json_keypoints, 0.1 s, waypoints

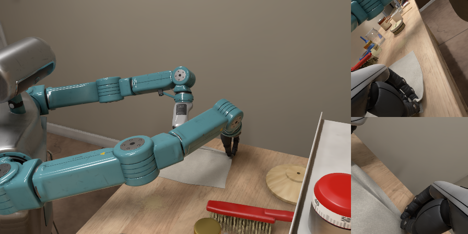R 745 -132 14, 0 0 -100, 66 75 0, 0, tips 15 44 122, 21 54 124, 4 53 124. L 616 -17 14, 0 -1 -100, 38 93 0, 0, tips 16 -42 123, 22 -56 124, 4 -53 123. Camera 330 -939 642, 25 84 -48, 95 -31 -5
{"right": {"points": [744.2, -132.7, 134.1, 738.0, -140.0, 14.0, 751.2, -124.9, 14.1], "thumb": [14.8, 43.8, 122.1], "index": [21.0, 54.1, 124.1], "middle": [3.7, 52.9, 124.0]}, "left": {"points": [615.7, -16.9, 134.1, 619.8, -8.2, 14.0, 612.2, -26.8, 14.1], "thumb": [16.3, -42.0, 122.9], "index": [21.8, -55.7, 124.4], "middle": [3.7, -52.6, 123.4]}}

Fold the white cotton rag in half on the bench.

{"right": {"points": [746.0, -135.0, 130.0, 738.8, -142.1, 10.0, 752.0, -127.1, 10.0], "thumb": [19.6, 73.0, 106.0], "index": [19.4, 33.5, 114.0], "middle": [4.7, 43.6, 118.8]}, "left": {"points": [615.6, -17.6, 132.0, 619.5, -7.9, 12.0, 612.1, -26.5, 12.0], "thumb": [20.0, -72.6, 106.1], "index": [19.9, -35.1, 114.0], "middle": [4.8, -45.2, 118.7]}}
